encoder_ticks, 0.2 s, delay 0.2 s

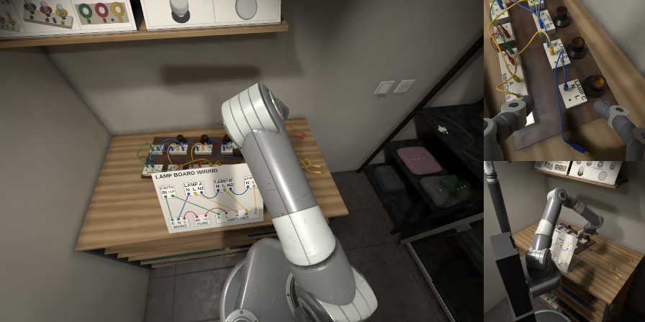R joints -50 52 -40 97 68 73 -49, 608 384 165, 4 63 -78, 99 -11 -4, 82, tips 0 -53 176, 30 125 157, 0 52 178, -30 121 160. Torso joints 838. Base. Head 16 55. Camera 9 175 876, 55 16 -82, 27 -96 0
1475,2636,1591,3146,2820,2876,1489,82,0,-53,176,30,125,157,0,52,178,-30,121,160,838,0,0,2048,2228,2675

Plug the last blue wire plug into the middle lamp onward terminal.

1408,2665,1472,3020,2470,2951,1708,81,0,-54,176,30,125,157,0,52,178,-30,123,158,838,0,0,2048,2227,2675
